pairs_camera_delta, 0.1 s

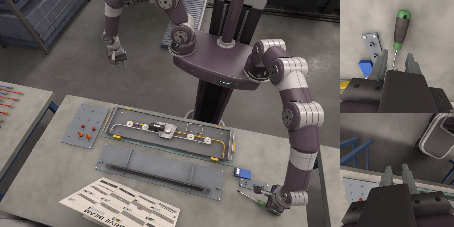R -289 -273 1152, 3 50 87, 98 -17 6, 24. L 423 385 848, 3 49 87, -51 75 -41, 42. Base. Camera 1015, -2 -50 -87

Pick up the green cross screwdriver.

R: position x=+0 y=+0 z=+0 | L: position x=+0 y=+16 z=+27 rotation rx=-0.2 ry=+0.0 rz=+0.0 | base forward=+0 left=+0 turn_left=+0.0
